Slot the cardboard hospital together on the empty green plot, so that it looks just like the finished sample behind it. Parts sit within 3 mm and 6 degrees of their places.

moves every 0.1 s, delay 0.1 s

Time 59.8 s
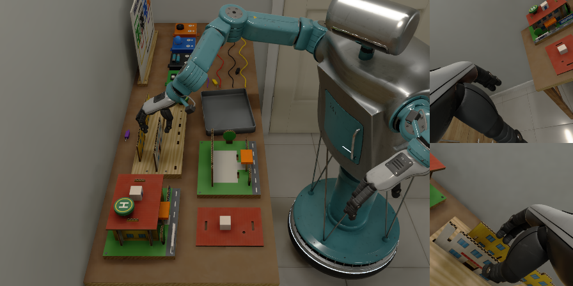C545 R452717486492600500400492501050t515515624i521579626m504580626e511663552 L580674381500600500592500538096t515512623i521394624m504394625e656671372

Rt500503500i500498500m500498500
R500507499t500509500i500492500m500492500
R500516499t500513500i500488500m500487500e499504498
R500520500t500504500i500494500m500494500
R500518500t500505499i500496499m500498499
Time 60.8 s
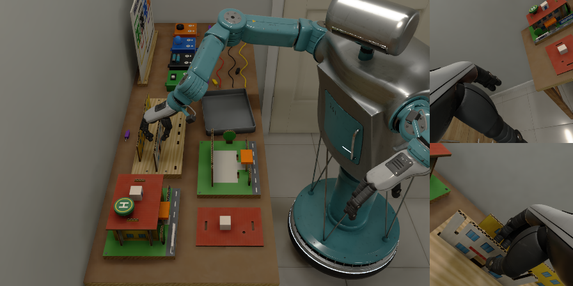C545 R451725486491600500400491501024t515527624i521566626m504566626e510667552 L580674381500600500592500538096t515512623i521394624m504394625e657671372

Rt500503500i500495500m500495500
Ri500496500
Rt500503501i500494500m500495500
Rt500503500i500495500m500495500
Rt500504500i500495500m500495500
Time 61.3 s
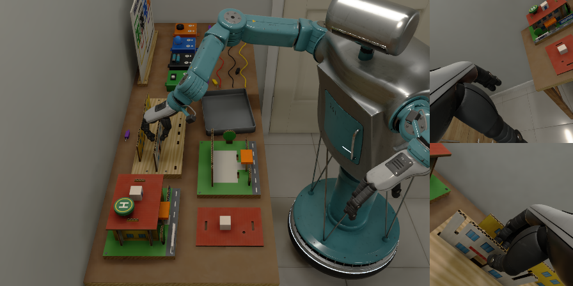C545 R451725486491600500400491501014t515531624i521560625m504560625e510667552 L580674381500600500592500538096t515512623i521394624m504394625e657671372

Rt500505500i500494500m500495500
Ri500494500m500495500
Rt500504500m500495500
Rt500504498i499497498m500499499
Rt501511496i499494497m500498498
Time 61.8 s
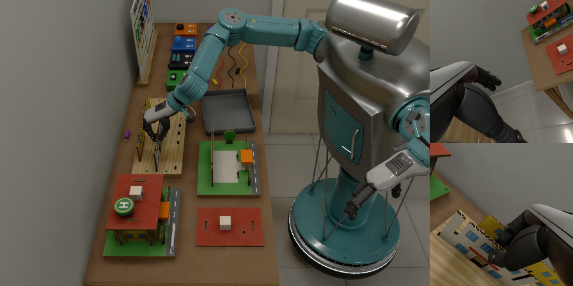C545 R451725486491600500400491501003t515535625i522553626m504553626e510667552 L580674381500600500592500538096t515512623i521394624m504394625e657671372

Rt502517494i499491496m500497497
Ri499490496
Ri499489496m500495498
hold
hold
hold
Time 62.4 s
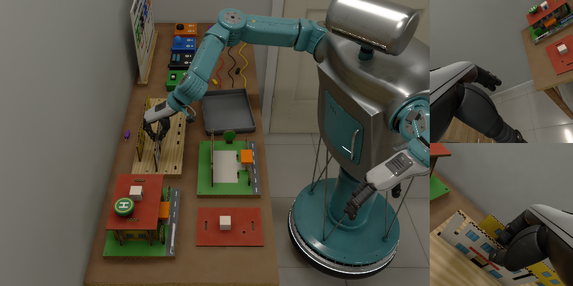C545 R451725486491600500400491501001t515537624i521553626m504553625e510667552 L580674381500600500592500538096t515512623i521394624m504394625e657671372

R500490500
R501478500
R502467499
R503461499e505479501
R511459497
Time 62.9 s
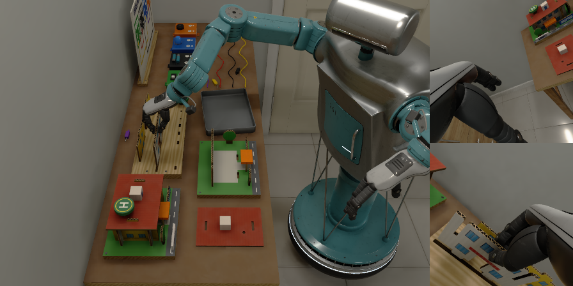C545 R452715485491600500400491501001t515537624i521553626m504553625e511663552 L580674381500600500592500538096t515512623i521394624m504394625e657671372

R521462495
R533472492
R542482489
R547490488e505485498
R550495487e506486495
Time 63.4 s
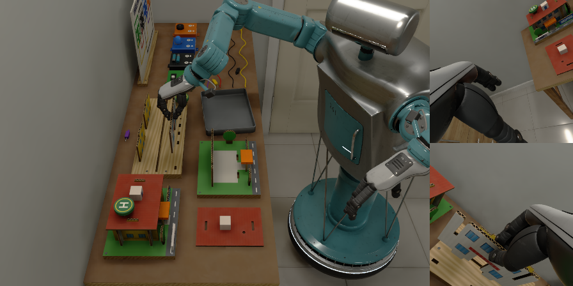C545 R468699481491600500400491501001t515537624i521553626m504553625e514653553 L580674381500600500592500538096t515512623i521394624m504394625e657671372

R551497487e505488491
R550497487e505490487
R550497487e506489484
R550499487
R549501487
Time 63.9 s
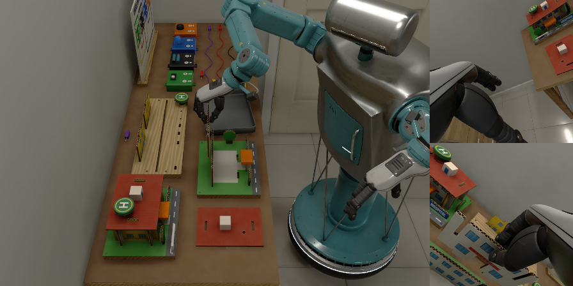C545 R495697475491600500400491501001t515537624i521553626m504553625e517647548 L580674381500600500592500538096t515512623i521394624m504394625e657671372

R546508488
R536520490
R526531493
R514537496e498513483
R505537499
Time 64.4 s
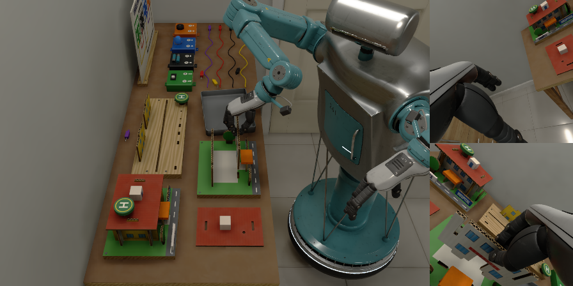C545 R515707470491600500400491501001t515537624i521553626m504553625e518647537 L580674381500600500592500538096t515512623i521394624m504394625e657671372

R501531500
R500523500
R500512500
R500504500
hold
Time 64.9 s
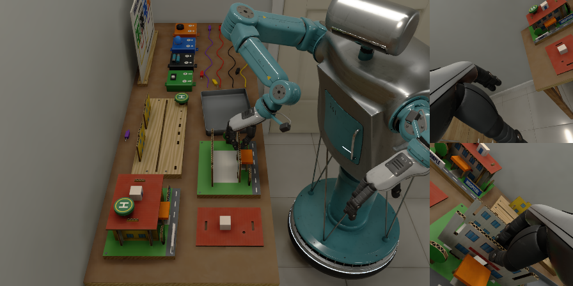C545 R515719470491600500400491501001t515537624i521553626m504553625e516654534 L580674381500600500592500538096t515512623i521394624m504394625e656671372

R500500500
hold
R500502500500501501500
R499504500499501501500t501514495i499489495
R499505500
R500505501
R500506500
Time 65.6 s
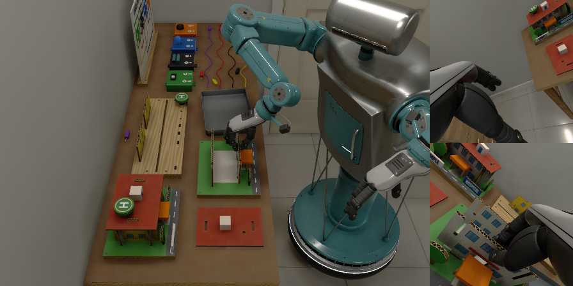C545 R515721470490600499400490502001t515537624i521552625m504553625e516654533 L580674381500600500592500538096t515512623i521394624m504394625e657671372

R500506500
R500506500
R500498500
hold
hold
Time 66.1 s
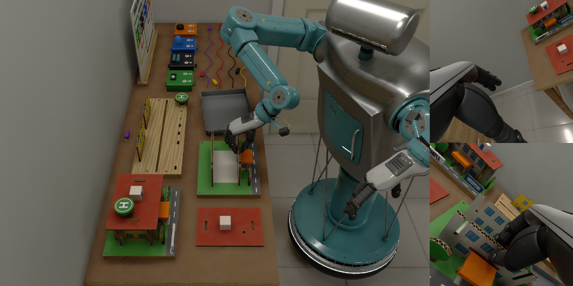C545 R515723470491600500400491502001t515537624i522552625m504553625e516656533 L580674381500600500592500538096t515512623i521394624m504394625e656671372

hold
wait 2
R500497500
R500494500
R500495500
hold
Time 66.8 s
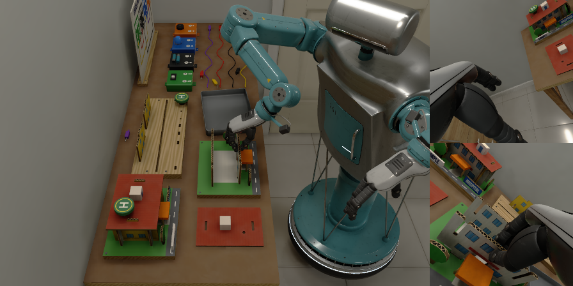C545 R515721470490600499400490502001t515537624i522552625m504553625e516655533 L580674381500600500592500538096t515512623i521394624m504394625e656671372

hold
R500500500500501500500
R500501500501502500500
R500502499502502499500
R500503499
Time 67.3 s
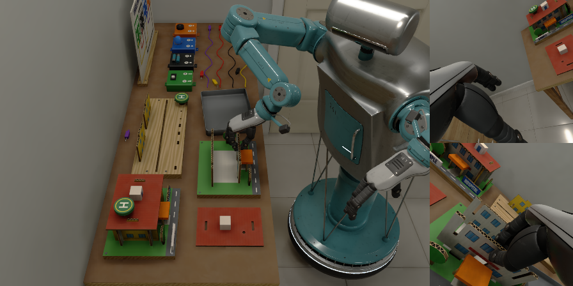C545 R515721470491600501401491504001t515537624i522552625m504553625e516655533 L580674381500600500592500538096t515512623i521394624m504394625e656671372

R500505500500501500500
R500506501
R500506500
R500505500
R500505500
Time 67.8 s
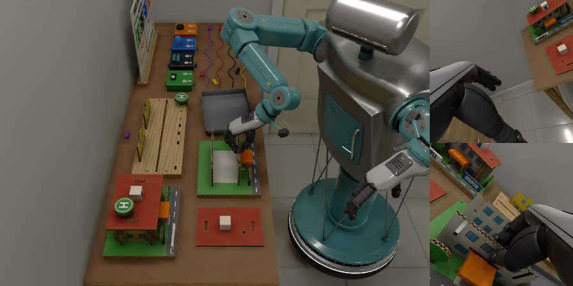C545 R515723470491600501401491505001t515537624i522552625m504553625e516656532 L580674381500600500592500538096t515512623i521394624m504394625e657671372

R500504500
hold
R500501500
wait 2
Rt501508498i499495498m500498499
R500500500t500499500i500499500m500499500
Ri500501500m500501500
Rt500499500i500502500m500502500
Rt500499500i500502500m500503500
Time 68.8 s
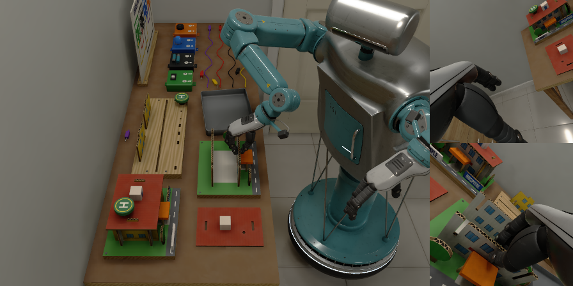C545 R515724470491600501401491505004t515535624i522553626m504554626e516657531 L580674381500600500592500538096t515512623i521394624m504394625e656671372

Rt500498500i500503500m500503500
R500499500t500491500i500510500m500509500
R500491500t500493500i500510500m500509500
R499481500t500496500
R494471504
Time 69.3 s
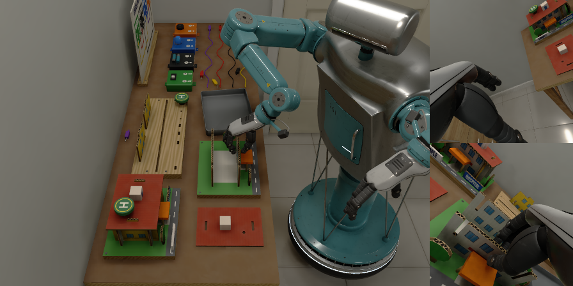C545 R515723470491600501401491505019t515529624i522562626m504563625e516656532 L580674381500600500592500538096t515512623i521394624m504394625e656671372

R488465510e502481519
R477474518e499485529
R466489526e495496538
R459500531500499500500e494504541
R459503532
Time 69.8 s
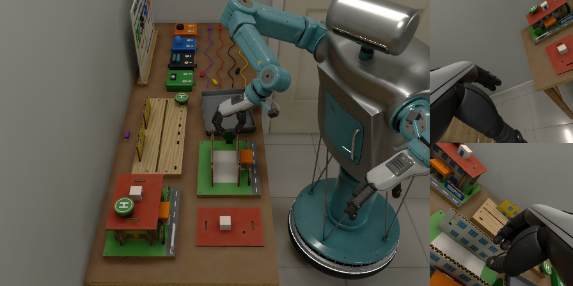C545 R505710477491600501401491505022t515528624i522565626m504566626e516650544 L580674381500600500592500538096t515512623i521394624m504394625e656671372

R459504532
R459504532
R459504531500499500500
R459504531e503507531
R459504532e504507528
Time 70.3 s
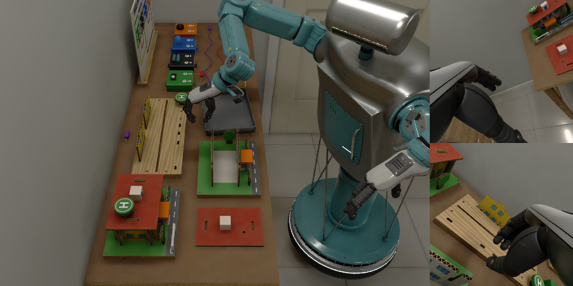C545 R483712494492600501400492503022t515528624i522565626m504566626e514655565 L580674381500600500592500538096t515512623i521394624m504394625e656671372

R459503532e504509526
R459504532e504509522
R459504531e504509519
R459504531499499501500e503509515
R459504531e503508513
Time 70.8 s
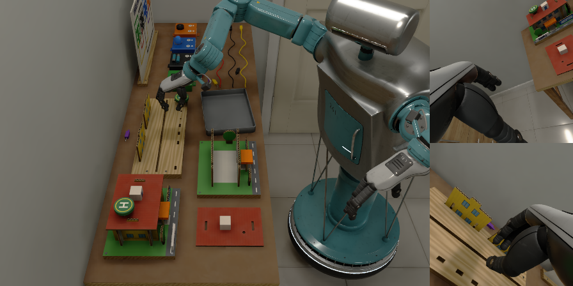C545 R461714511492600501400492503022t515528624i522565626m504566626e516660578 L580674381500600500592500538096t515512623i521394624m504394625e656671372

R461504531
R464503529
R471502522
R479502515
R489501508
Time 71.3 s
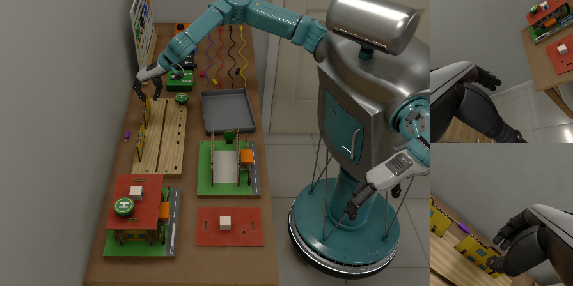C545 R441716526492600500400492502022t515528624i522565626m504566626e516664582 L580674381500600500592500538096t515512623i521394624m504394625e656671372

hold
R500500500
R500500500500499500500
hold
R500500500500500500500
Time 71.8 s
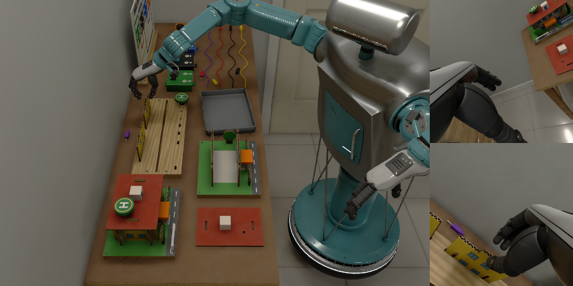C545 R438716528491600500400491502022t515528624i522565626m504566626e516665582 L580674381500600500592500538096t515512623i521394624m504394625e656671372

hold
R500507499
R500516499500499500500
R500520500
R500518501e499505500
